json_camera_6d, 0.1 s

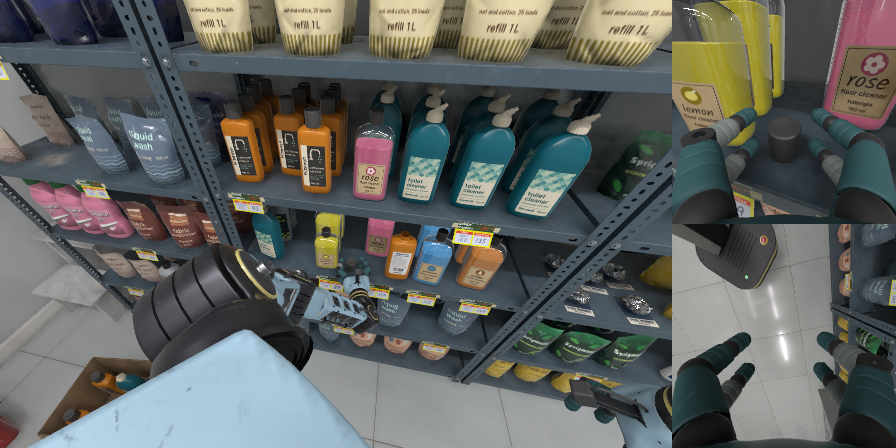R 350 294 339, 0 74 67, 38 -62 68, 65, tips 19 -41 131, 19 41 131, -19 41 131, -19 -41 131. L 56 143 902, -11 -57 82, 99 -7 8, 54, tips 19 35 131, 19 -35 131, -19 -35 131, -19 35 131. Camera 1486, 0 -74 -67
{"right": {"position": [0.350, 0.294, 0.339], "rotation": [-0.923, -0.260, 0.283, 0.384, -0.623, 0.682], "gripper": 0.065, "thumb": [0.019, -0.041, 0.131], "index": [0.019, 0.041, 0.131], "middle": [-0.019, 0.041, 0.131], "ring": [-0.019, -0.041, 0.131]}, "left": {"position": [0.056, 0.143, 0.902], "rotation": [-0.015, -0.822, -0.570, 0.994, -0.073, 0.079], "gripper": 0.054, "thumb": [0.019, 0.035, 0.131], "index": [0.019, -0.035, 0.131], "middle": [-0.019, -0.035, 0.131], "ring": [-0.019, 0.035, 0.131]}}

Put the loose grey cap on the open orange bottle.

{"right": {"position": [0.350, 0.294, 0.339], "rotation": [-0.923, -0.260, 0.283, 0.384, -0.623, 0.682], "gripper": 0.066, "thumb": [0.019, -0.041, 0.131], "index": [0.019, 0.041, 0.131], "middle": [-0.019, 0.041, 0.131], "ring": [-0.019, -0.042, 0.131]}, "left": {"position": [0.055, 0.138, 0.909], "rotation": [-0.016, -0.825, -0.565, 0.994, -0.072, 0.077], "gripper": 0.054, "thumb": [0.019, 0.035, 0.131], "index": [0.019, -0.035, 0.131], "middle": [-0.019, -0.035, 0.131], "ring": [-0.019, 0.035, 0.131]}}
